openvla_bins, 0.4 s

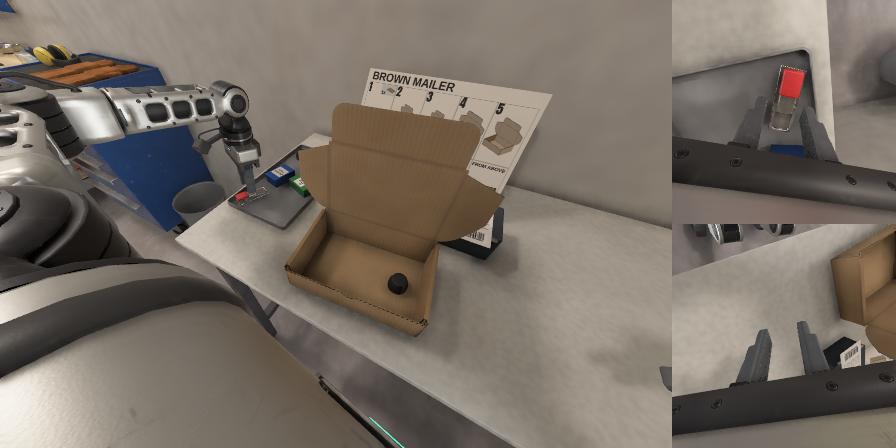R 352 166 219, -41 38 83, -73 -68 -5, 30. L -241 -110 612, -9 72 69, -60 -59 54, 38. Base. Head 36 48. Camera 1284, 0 -67 -74

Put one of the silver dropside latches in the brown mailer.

128 128 128 128 128 128 70 126 141 146 128 128 128 88 128 128 128 128 128
